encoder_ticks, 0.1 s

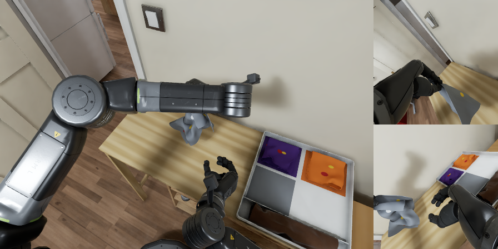R joints 45 28 -59 136 0 -99 144, 446 -44 1033, 61 66 -44, 64 -74 -21, 26, tips 15 26 124, 24 67 125, 6 67 126, -10 40 66, -21 39 59. L joints 116 -2 -112 65 77 -114 121, 559 82 1129, 11 28 -95, -35 -89 -30, 0, tips 15 -39 126, 25 -49 125, 6 -51 127, -10 -43 56, -22 -42 51. Torso joints 311. Base. Camera 182 -123 1613, 50 31 -81, 47 -88 -5
2560,2363,1380,3598,2051,917,3682,26,15,26,124,24,67,125,6,67,126,-10,40,66,-21,39,59,3366,2025,773,2788,2926,748,3430,0,15,-39,126,25,-49,125,6,-51,127,-10,-43,56,-22,-42,51,311,0,0,2048

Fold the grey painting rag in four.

2546,2338,1375,3601,2009,881,3715,26,15,27,125,24,67,125,6,67,126,-10,40,67,-21,39,60,3370,1996,774,2762,2937,734,3427,0,16,-57,119,22,-42,123,5,-43,122,-10,-43,56,-21,-41,51,312,0,0,2048
